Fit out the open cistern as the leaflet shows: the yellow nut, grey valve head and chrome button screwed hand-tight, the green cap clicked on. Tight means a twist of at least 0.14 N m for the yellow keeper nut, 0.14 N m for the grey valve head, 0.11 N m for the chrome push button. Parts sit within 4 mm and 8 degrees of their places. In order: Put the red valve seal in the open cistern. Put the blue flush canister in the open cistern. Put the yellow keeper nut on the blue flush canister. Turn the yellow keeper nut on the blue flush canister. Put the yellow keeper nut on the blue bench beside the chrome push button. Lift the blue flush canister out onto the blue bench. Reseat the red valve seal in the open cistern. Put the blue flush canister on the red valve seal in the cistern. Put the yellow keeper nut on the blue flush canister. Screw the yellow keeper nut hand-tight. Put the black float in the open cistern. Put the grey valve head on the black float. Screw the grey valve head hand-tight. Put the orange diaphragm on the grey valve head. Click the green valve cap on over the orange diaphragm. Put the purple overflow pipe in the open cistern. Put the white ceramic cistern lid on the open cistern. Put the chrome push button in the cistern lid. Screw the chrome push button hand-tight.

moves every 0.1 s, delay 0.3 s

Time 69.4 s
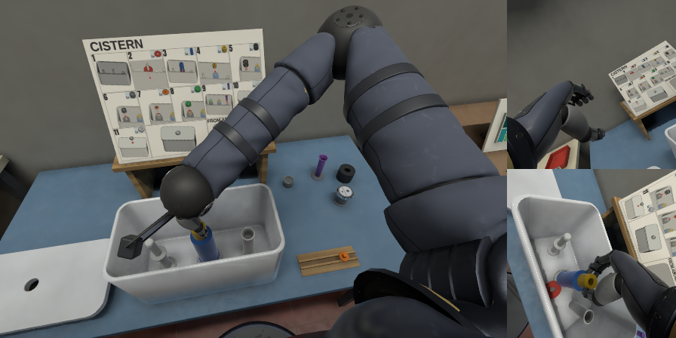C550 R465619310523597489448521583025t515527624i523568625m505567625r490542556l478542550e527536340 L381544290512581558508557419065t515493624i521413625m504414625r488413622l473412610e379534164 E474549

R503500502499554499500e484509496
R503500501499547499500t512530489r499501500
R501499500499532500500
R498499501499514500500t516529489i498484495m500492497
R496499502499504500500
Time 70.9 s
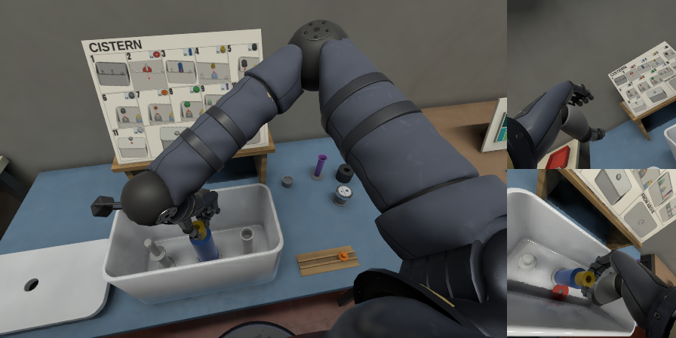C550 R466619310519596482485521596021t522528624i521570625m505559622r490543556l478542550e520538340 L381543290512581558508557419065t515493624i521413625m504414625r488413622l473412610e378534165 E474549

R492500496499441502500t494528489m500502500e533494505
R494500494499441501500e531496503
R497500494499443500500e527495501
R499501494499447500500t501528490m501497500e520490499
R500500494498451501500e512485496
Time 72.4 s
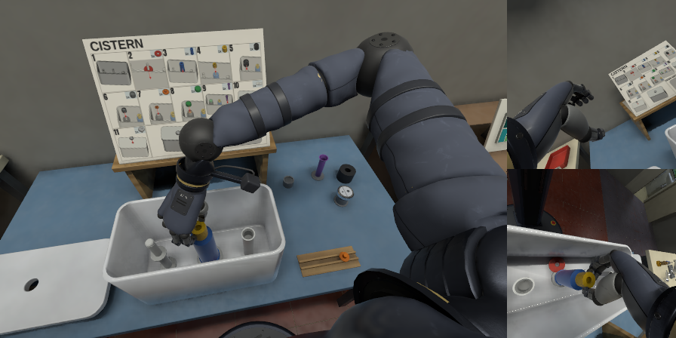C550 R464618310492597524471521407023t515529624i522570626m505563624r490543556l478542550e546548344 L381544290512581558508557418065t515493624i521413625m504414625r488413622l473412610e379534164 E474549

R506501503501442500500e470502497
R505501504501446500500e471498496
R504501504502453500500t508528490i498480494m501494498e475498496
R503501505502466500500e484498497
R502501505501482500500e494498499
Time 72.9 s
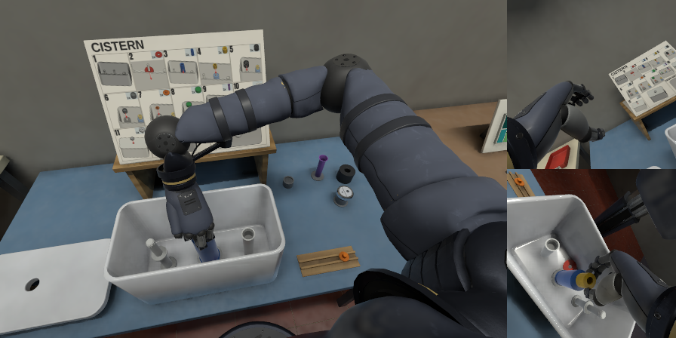C550 R465618309475597505565520427023t511528624i523569625m505563624r490543556l478542550e532552343 L381543290512581558508557419065t515493624i521413625m504414625r488413622l473412610e379534165 E474549

hold
hold
Rt509529489m500495498
R502501505501501501500t505517495i498489497m500497499
R502501504501502501500t500502500i500499500m500499500
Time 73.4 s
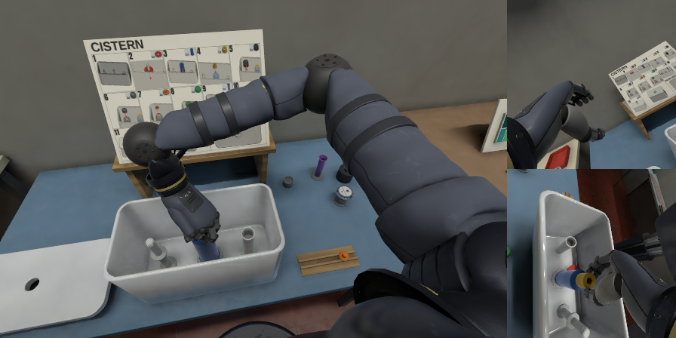C550 R465619309476597497585520451023t512528624i524568625m506563624r490543556l478542550e526552343 L381544290512581558508557419065t515493624i521413625m504414625r488413622l473412610e379534165 E474549

R502501504501505502500t500499500i500501500m500501500
R502501504501510502500t501498500i500503500m500503500
R501501503501522501500t502497500i500504500m500504500
R500501501501539501500t503493500i500507500m501508501r500499502l500499501e520499503
R499500500501552501500t504492500i500505500m501510501r500498503l500499503
R499499499500558501500t503495500i500501500m501510501r501497504l501498506e531495503
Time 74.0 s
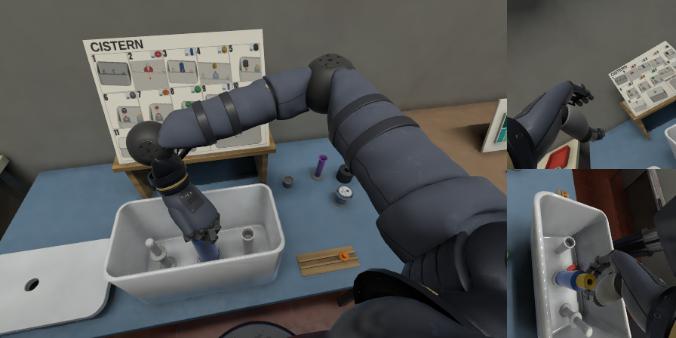C550 R465619309475597501578521441029t510524624i524571625m506566624r490543556l478542550e529553343 L381544290512581558508557419065t515493624i521413625m504414625r488413622l473412610e379534165 E474549

R498500499500559501500t502499500m500503501r500499505l501499504
R498500499500558501500r500500504
R498499499500556502500m500498500r500500504l500500502e523484499
R498499500500551502500r500500502e516476498
R498499500500546501500r500500502l500500502
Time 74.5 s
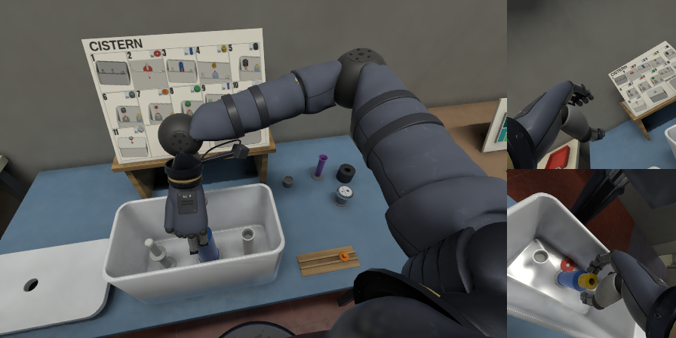C550 R465619310488597522494522403044t515517624i524575626m506577625r490541562l478540556e543550344 L381543290512581558508557419065t515493624i521413625m504414625r488413622l473412610e379534164 E474549

R498500499500544501500r500500502
R498500500500543501500l500500501e501497499
R499499500500544501500e501506501
R499500501500546500500
R499500501500548500500l501499501
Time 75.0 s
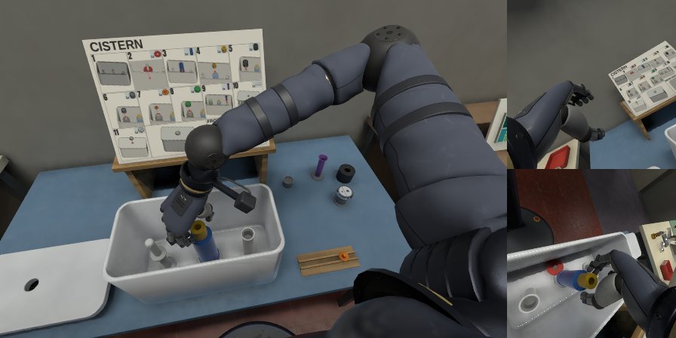C550 R465619310509597524420522444043t515518624i524575626m507575625r490540566l478540558e548542343 L381544290512581558508557419065t515493624i521413625m504414625r488413622l473412610e379534165 E474549

R498500501500551500500
R499499501500555500500
R499500501500558500500e468505499
R500500502501559500500
R500500502501559499500
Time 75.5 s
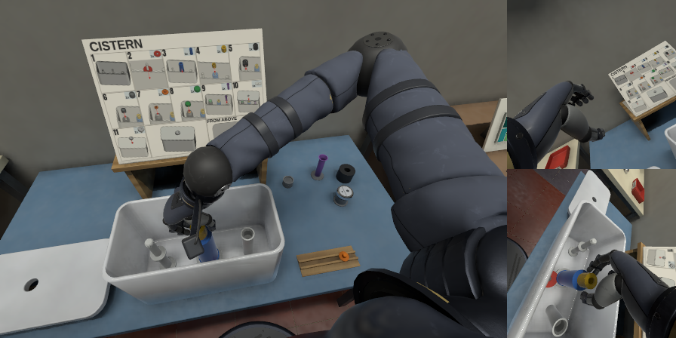C550 R465619310525597508406522527043t515518624i524575626m507575625r490540566l479539559e540546344 L381543290512581558508557419065t515493624i521413625m504414625r488413622l473412610e379534164 E474549

R501500501500558499500e467509494
R502500501500558499500e472500494
R503501501500558499500e475489493
R502500500500553499500
R501499500500545499500e489502497
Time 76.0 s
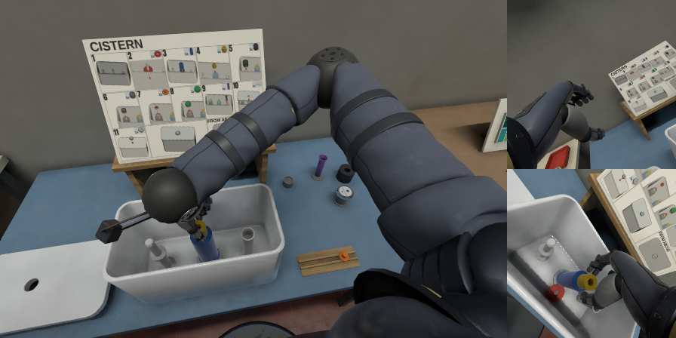C550 R465619310518597482479521595043t515518624i524575626m507575625r490540566l479539560e524550341 L381544290512581558508557419065t515493624i521413625m504414625r488413622l473412610e379534164 E474549

R502500500500529499500
R501500500500512500500
hold
hold
R500500500500498500500t500502500i500498500m500498500
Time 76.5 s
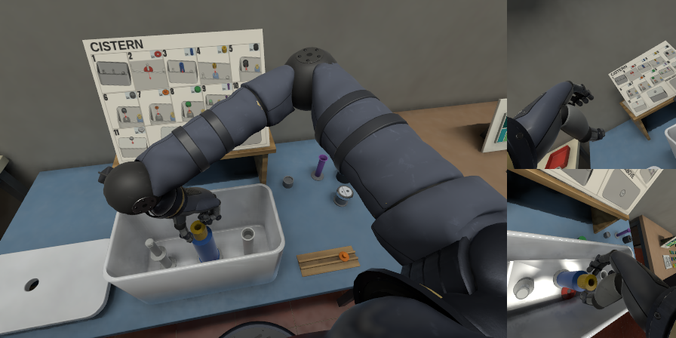C550 R465619310501597475552521583043t515518624i524575626m507575625r490540566l479539560e518549340 L381544290512581558508557418065t515493624i521413625m504414625r488413622l473412610e379534164 E474549

R500500500500497500500t500510500i500489500m500490500
R500500500500497500500t500512500i500487500m500488500
R500500500500496500500t500511500i500494500m500493500
R500500500500493500500t500502499i499497499m500499499
R500500499500487500500t501509497i499494498m500496498r500500498l500500498
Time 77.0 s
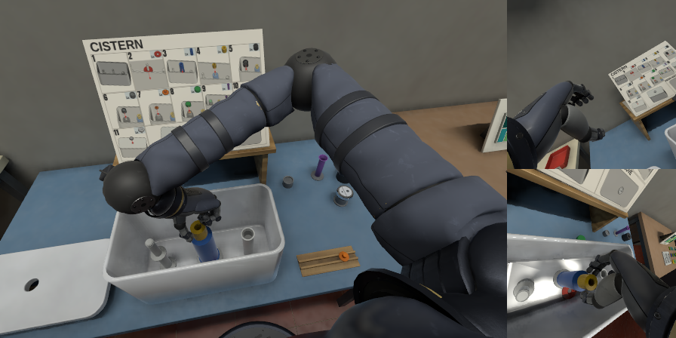C550 R465619310501597475550521584031t515523624i524569626m507569626r490540566l479539560e518549340 L381544290512581558508557419065t515493624i521413625m504414625r488413622l473412610e379534164 E474549

R499500499500469500500t501515495i498491497m499493497r500500497
R499500499500452500500t501517495i499490497m499492497r500500497l501500497e512488503
R499500499500444500500r500500497
R499499498500442500500t500516496r500500497l501501497e523488505
R500499498499442500500m500494498r500500497
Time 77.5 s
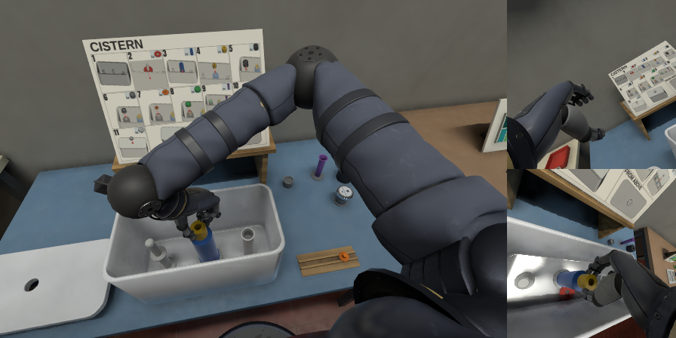C550 R465619310510597477518521596027t516525624i524567626m506567625r490540564l479539558e521546340 L381544290512581558508557418065t515493624i521413625m504414625r488413622l473412610e379534164 E474549

R500500498499442500500r500500497l500500498e532491505
R501500498500442500500r500500497l500500498
R501499498500442501500e535493503
R502500499499444500500
R502500499499448500500r500501498l500501499e524486499
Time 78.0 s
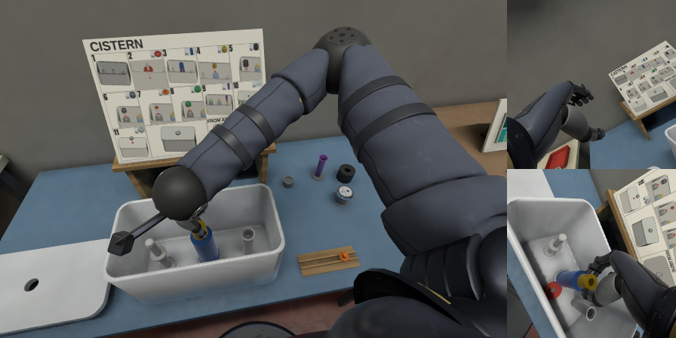C550 R465619310526596498424522562027t516525624i525567625m506567625r490540560l479540554e535541342 L381544290512581558508557419065t515493624i521413625m504414625r488413622l473412610e379534164 E474549

R502500500499452500500
R502500500499456500500
R502500500499458500500t499515496r499501499l500501499
R502500501499459500500
R502500501500459500500e506520504
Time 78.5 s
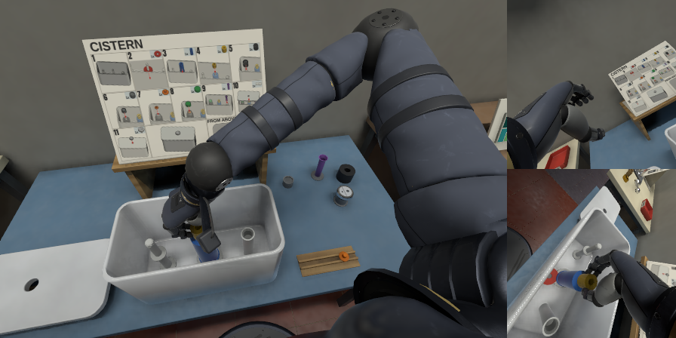C550 R465619310517596520406522472027t516526624i525568625m506567625r490541557l479541552e545536342 L381544290512581558508557419065t515493624i521413625m504414625r488413622l473412610e379534165 E474549

R502500501500458500500i498489497r500502499e506540506
R502500502499453500500e497541504
R502500502499447499500
R502500502500443499500
R501500503500442499500e472508499
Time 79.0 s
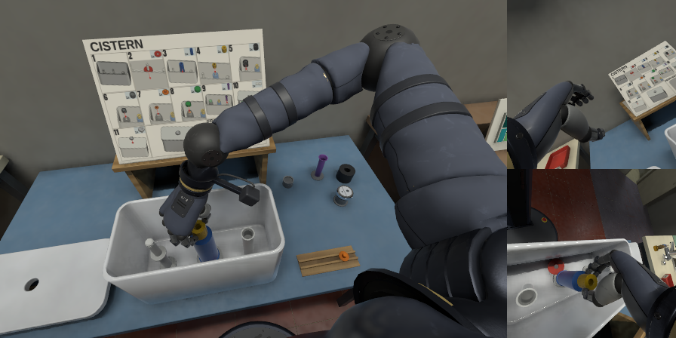C550 R465619309497597526453522414027t515526624i525567625m506567625r490543556l478542551e547550344 L381544290512581558508557419065t515493624i521413625m504414625r488413622l473412610e379534165 E474549

R501500503500442500500
R501500503500443500500e470501497
R500500503501450499500
R499499502501459499500
R499500501501476499500
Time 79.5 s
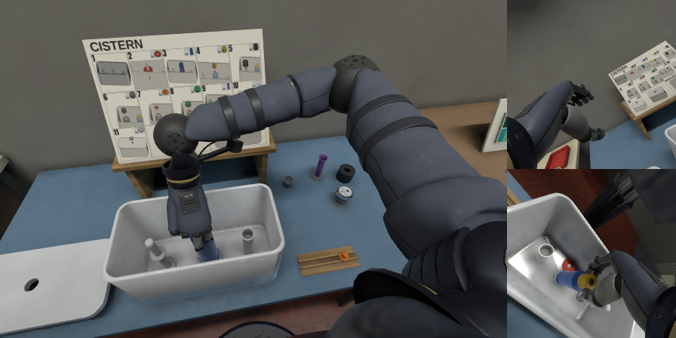C550 R465619310476596510551522417026t514526624i525567625m506567625r490543556l478542551e534554344 L381544290512581558508557419065t515493624i521413625m504414625r488413622l473412610e379534165 E474549

Re495497499
R500500500500499500500
hold
hold
R499500500501502500500t501512497i498492498m501495498
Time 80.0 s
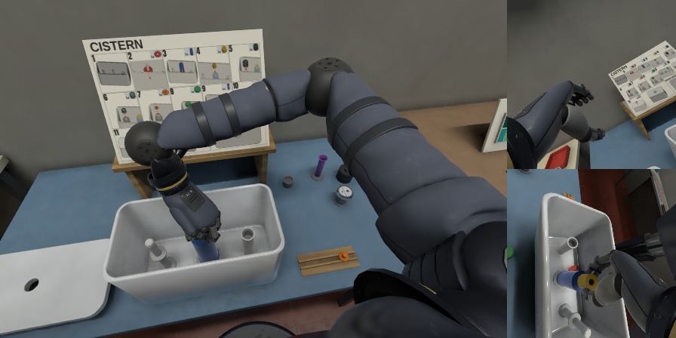C550 R465619310475597498585521451026t514526624i525567625m506567625r490543556l478542551e527554342 L381544290512581558508557419065t515493624i521413625m504414625r488413622l473412610e379534164 E474549

R499500500501504500500t500504499i499497499m500498499
R500500500500508501500t500499500i500501500m500501500
R500500500500516501500t500498500i500502500m499502500
R499500499500533500500t500497500i500503500m500503500e516500504
R499500498500549500500t500496500i500504500m500504500
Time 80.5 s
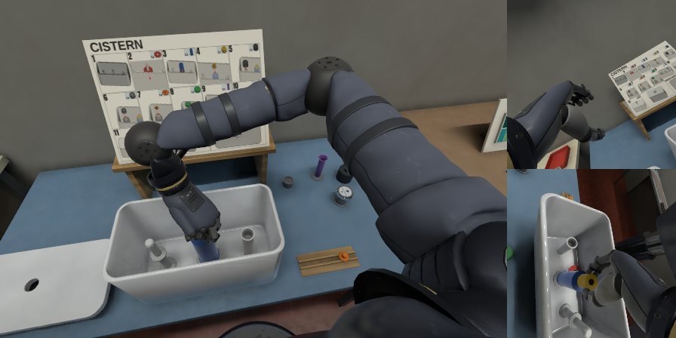C550 R465619310475597499583521448028t514525624i524568625m506568625r490543556l478542551e528554343 L381544290512581558508557419065t515493624i521413625m504414625r488413622l473412610e379534164 E474549

R499500498500556500500t501495500i500506500m500505500r500498504l500499504e530497503
R500500499500558500500i499504500m500504500l500499503
R499499499500558501500i499502500r500498506l501498506
R499499499500557501500l500499503e526488500
R499500499500553501500r500500504l500500503
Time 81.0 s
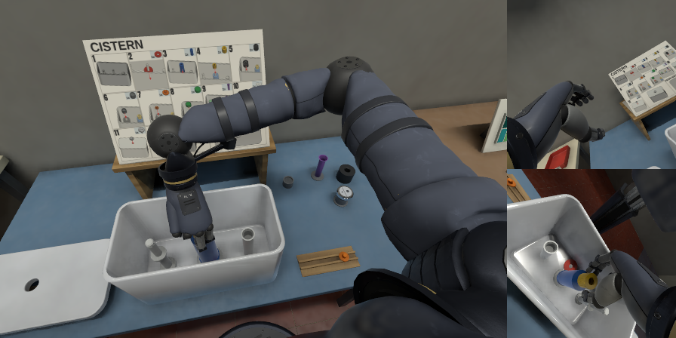C550 R465619310481597518523522405040t514520624i525575625m506574625r490542558l478541553e540553344 L381544290512581558508557419065t515493624i521413625m504414625r488413622l473412610e379534164 E474549

R499500500500549501500r500500502l500500502
R498499500499547501500m501500500r500500502l501499502
R499499500499545500500r500500502l501500501
R499500500500545500500l501500501e498499500
R499500500500546500500
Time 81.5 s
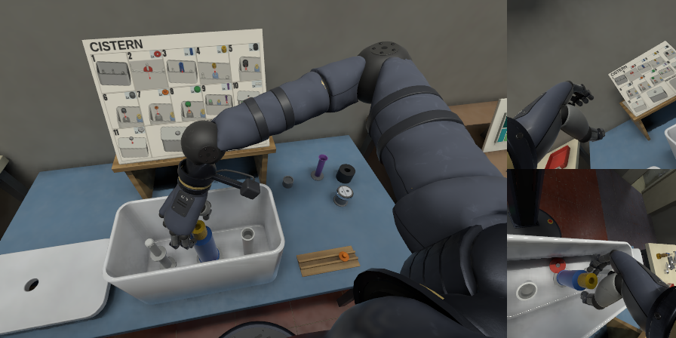C550 R465619310504597526433522429042t515519624i524576625m506575625r490541564l478540558e549547344 L381544290512581558508557419065t515493624i521413625m504414625r488413622l473412610e379534165 E474549

R499500500500548500500r500499501
R499500501500551500500
R499500502500555500500
R499500502500557500500e468505499
R499500502501558500500
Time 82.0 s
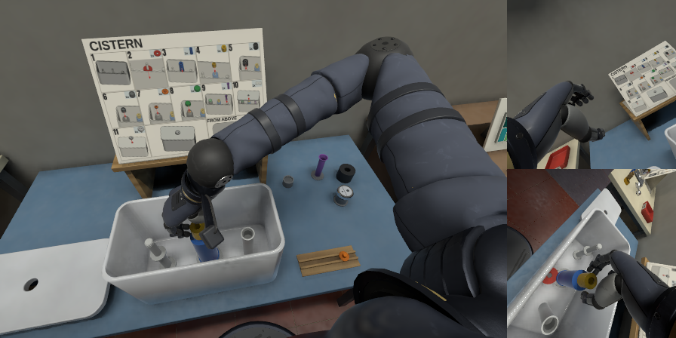C550 R465618310522597513402522504042t515519624i524576625m507575625r490540566l479539559e544548344 L381543290512581558508557418065t515493624i521413625m504414625r488413622l473412610e379534165 E474549

R500500502501559499500
R502500501500559499500e468508495
R502500501500558499500e470493494
R502500501500558499500e470476491
R502500501500555498500e476480492
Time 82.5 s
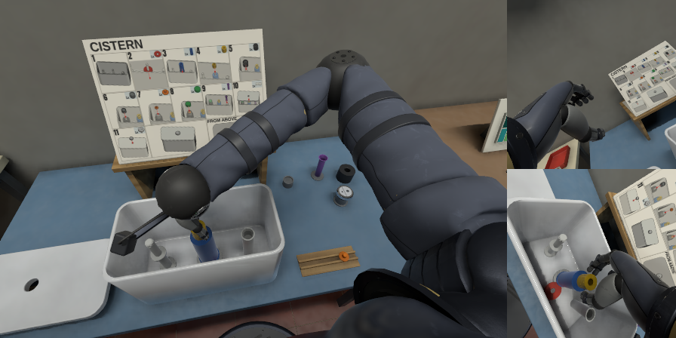C550 R465618310522597487455521587042t515519624i524576625m507575625r490540566l479539559e528553343 L381544290512581558508557419065t515493624i521413625m504414625r488413622l473412610e379534164 E474549

R502500500500548499500
R502500500500533499500
R502500500499515500500
hold
hold
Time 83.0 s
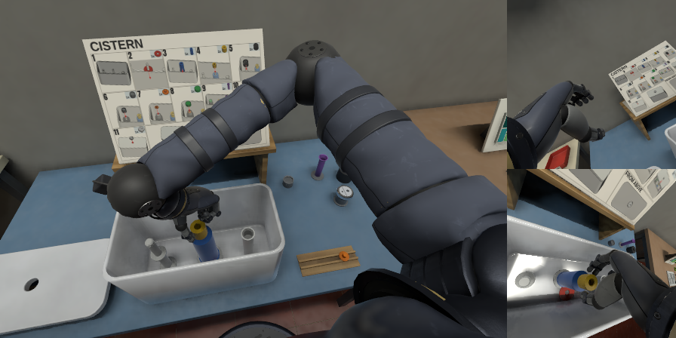C550 R465618310502597475546521586042t515519624i524576625m507575625r490540566l479539559e518548340 L381544290512581558508557419065t515493624i521413625m504414625r488413622l473412610e379534165 E474549

hold
R499500500500498499500t500508500i500491500m500492500
R500500500500497499500t500511500i500488500m500488500
R500500500500497500500t500511500i500488500m500489500
R500500500500496501500t500499500i500498500m500499500
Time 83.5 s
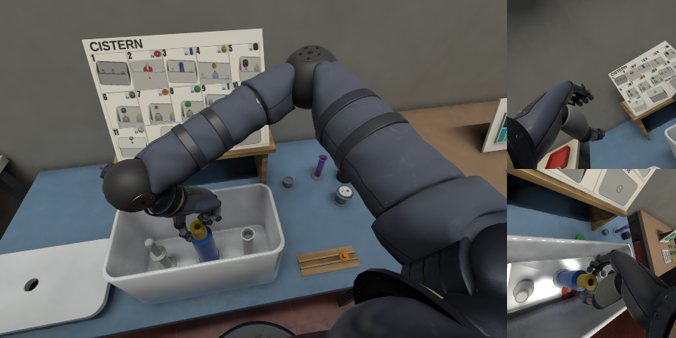C550 R465618310501597474552522583041t515519624i524575625m507575625r490540566l479539559e518548340 L381543290512581558508557419065t515493624i521413625m504414625r488413622l473412610e379534165 E474549

R500500500500493500500t501505498i499497498m499498498r500500499
R500500499500487500500t501513496i499494497m499495497r500500497l500500497
R499500499500469500500t501518495i499491497m500493497
R498499499500452500500t500516496r500500497e510487502
R498499499500444500500m500493498r500500497l501501498
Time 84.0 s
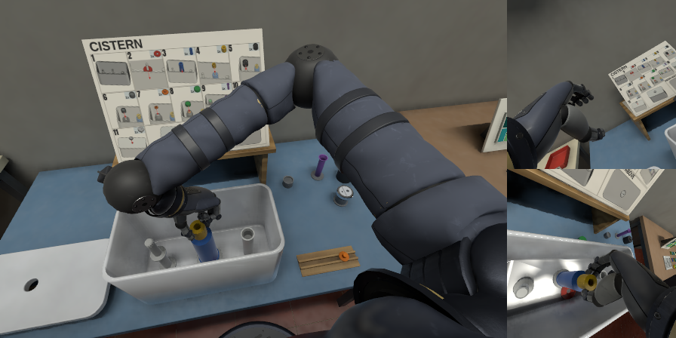C550 R465618310504597474543521588029t516524624i524568625m506567625r490540566l479539559e518547340 L381543290512581558508557419065t515493624i521413625m504414625r488413622l473412610e379534164 E474549

R499499499500442501500r500500497l501501498
R499499498500442501500r500500497l501501498e528490505
R500499498500442500500i498491498r500500497l500500498
R500499498499442500500e533493503
R501499498499442500500r500501498l500500498
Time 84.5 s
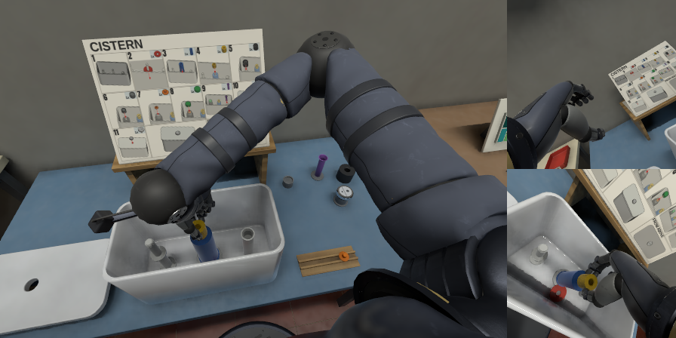C550 R465619310522597487457521588027t516525624i524568625m506567625r490540561l479540555e528542342 L381544290512581558508557419065t515493624i521413625m504414625r488413622l473412610e379534165 E474549

R502499498500445500500e530494501
R502500499500448500500e523487499
R502500500499452500500t499515496r499501499l500501499
R502499500499456500500e511490498
R502500500499459500500
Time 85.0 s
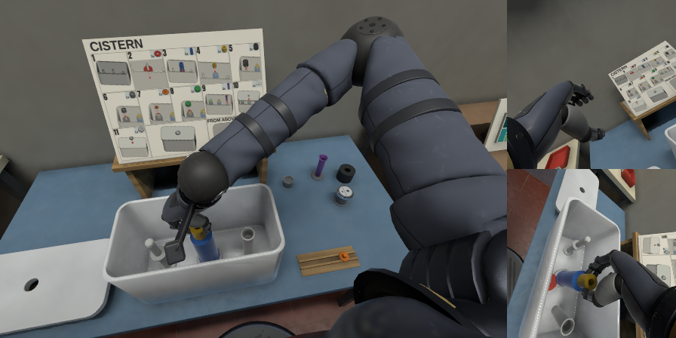C550 R465618309522596514403522506027t516526624i524568625m506567625r490541558l479540552e543537342 L381544290512581558508557419065t515493624i521413625m504414625r488413622l473412610e379534164 E474549

R502500501499459500500r500501499l500501499
R502499501499459499500e505523504
R502499501500458499500e504543506
R502500502500452499500
R503500502499447499500
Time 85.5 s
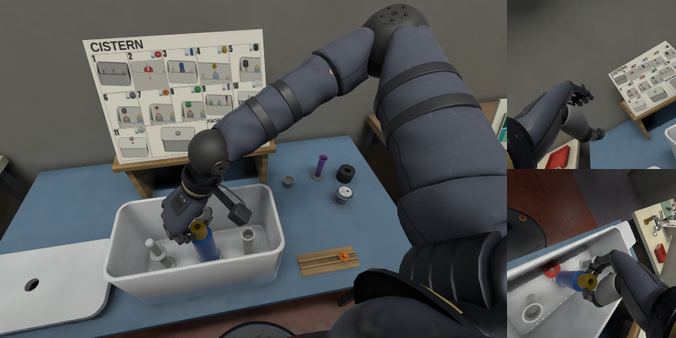C550 R465618310505597525428521433027t515526624i524568625m506567625r490542557l478542551e547539343 L381544290512581558508557419065t515493624i521413625m504414625r488413622l473412610e379534165 E474549

R502500502500444499500
R502500502500443499500
R501499503500442499500e469506498
R501499503500443499500
R500500503500449499500e471499496
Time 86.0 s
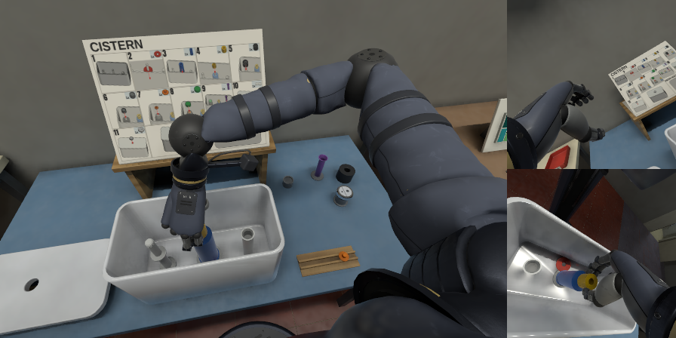C550 R465618310482596520511522403027t514526624i524568625m506568625r490542556l478542551e540553344 L381544290512581558508557419065t515493624i521413625m504414625r488413622l473412610e379534165 E474549

R499500502500459499500
R499499501500476499500
hold
hold
hold
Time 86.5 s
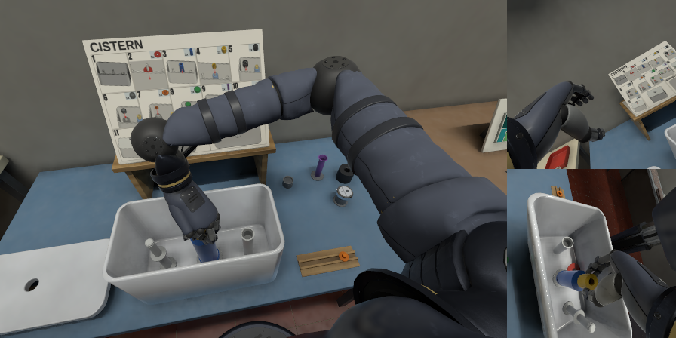C550 R465618310474596498583522448026t514526624i524568625m506568625r490542556l478542551e528554343 L381544290512581558508557419065t515493624i521413625m504414625r488413622l473412610e379534165 E474549

R500499500
R500498500
R500497501
R500497501
Rt503514497i499490498m500491497r500501499
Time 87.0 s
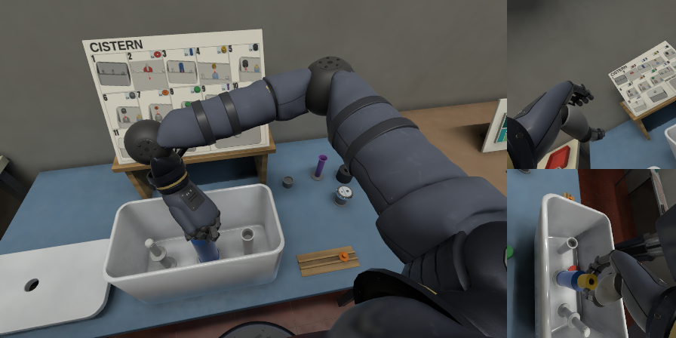C550 R465618310474597498584521451026t513526624i524568625m506568625r490542556l478542551e527553342 L381544290512581558508557419065t515493624i521413625m504414625r488413622l473412610e379534164 E474549

R499499500
hold
hold
R501488501
R504477502501502501500e508485501
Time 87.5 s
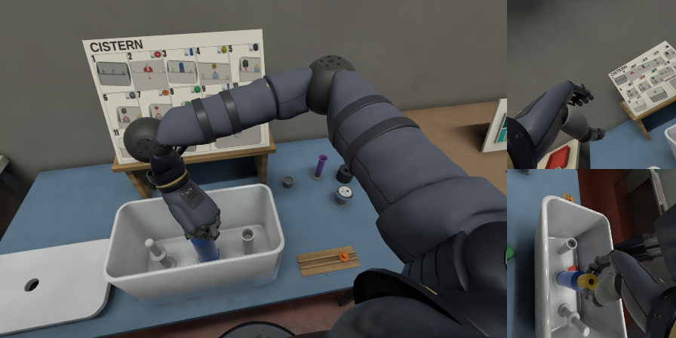C550 R465617310474597498584521451026t514526624i524568626m506567625r490543556l478542551e527553342 L381544290512581558508557419065t515493624i521413625m504414625r488413622l473412610e379534164 E474549

R519471508501509502500e530482504
R536472514500516504500e553483504
R549475519500522505500
R555480520500525504500
R558486520499527503500
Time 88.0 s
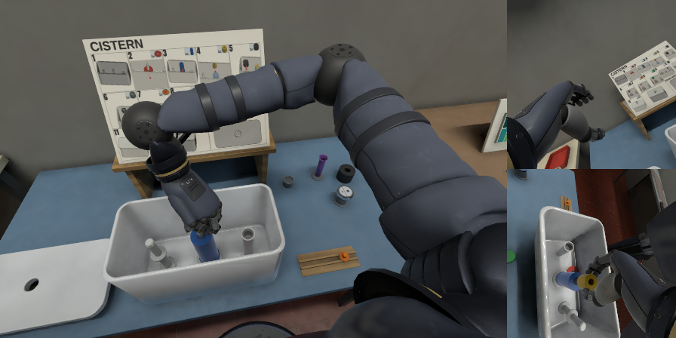C550 R471608312472596501579524444026t514526624i524567626m506567625r490543556l478542551e541546344 L381544290512581558509557419065t515493624i521413625m504414625r488413622l473412610e379534165 E474549

R558493519498527502500e579503478
R558501517498527501500e576505470
R558508516498528500500e569509464
R558515515498527500500
R557520514498526499500
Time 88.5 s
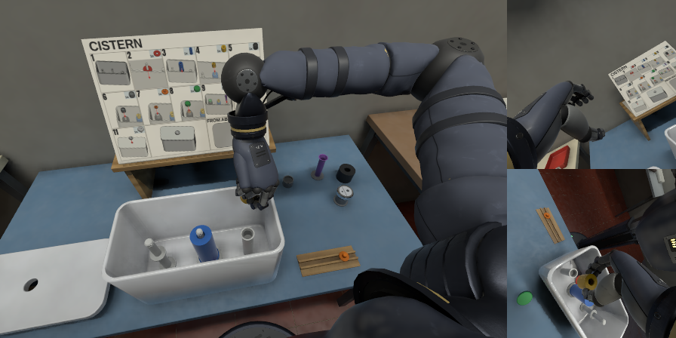C550 R500599323469594514542527414026t514526624i524567626m506567625r490543556l478542551e582546334 L381544290512581558508557419065t515493624i521413625m504414625r488413622l473412610e379534164 E474549

R554526512498526498500
R552530511498525498500
R550534510498523499500
R547537509498522499500
R544541509498522499500
